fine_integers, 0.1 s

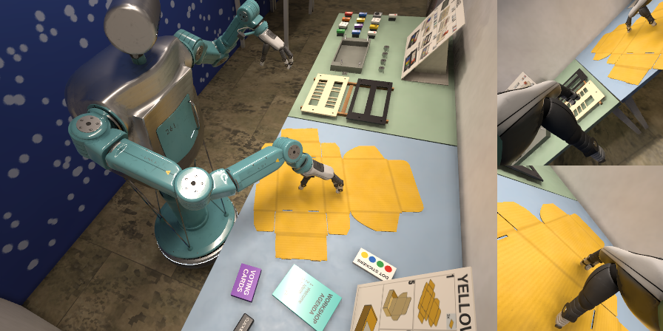R 645 13 809, 0 -1 -100, 96 29 0, 96, tips 15 -12 123, 21 106 124, 4 106 125. L 342 452 969, 0 0 -100, -100 0 0, 96, tips 15 12 123, 21 -106 124, 4 -106 125. Base. Camera 728 -561 1590, -33 57 -75, 91 39 -11
64510,1325,80929,18672,25225,-89,9600,1503,-1198,12309,2120,10566,12424,406,10619,12530,34239,45209,96864,22202,-22218,8,9600,1513,1196,12310,2121,-10564,12425,411,-10618,12530,0,0,0

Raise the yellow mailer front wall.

64464,1300,80620,18679,25222,-83,9600,1501,-1190,12311,2123,10560,12426,403,10614,12531,34237,45209,96857,22201,-22215,9,9600,1513,1196,12310,2121,-10564,12425,411,-10618,12530,1,2,0
